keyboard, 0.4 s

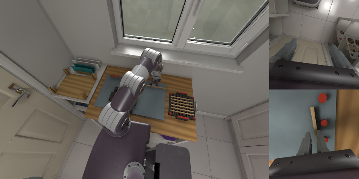R 170 789 543, 0 100 -1, 18 1 98, 18. L -464 643 -149, 0 100 0, -18 0 -98, 94. Base. Head -80 58. Camera 848, 0 85 53, 100 0 0

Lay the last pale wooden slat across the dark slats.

R> d3 f2 w2 e1
